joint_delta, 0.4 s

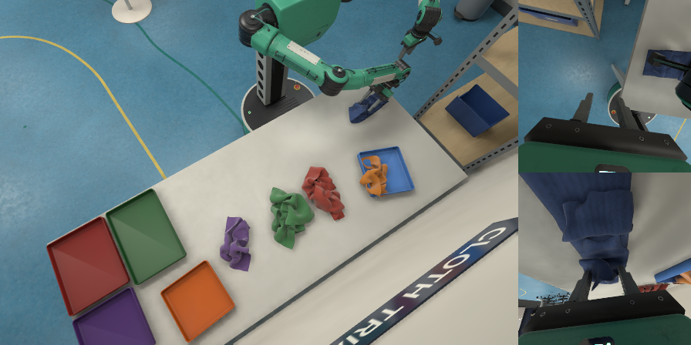R joints 80 -23 -104 58 79 -115 -13, 504 149 823, 5 -64 -77, 100 7 0, 50. L joints 88 83 -86 127 91 -92 44, 419 405 942, 0 0 -100, 0 -100 0, 44. Torso joints 581. Base. Camera 919 -716 2015, -31 17 -94, 52 85 -1

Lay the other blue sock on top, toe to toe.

R580556521603591591538506 L501500501500501499500500 B500500500
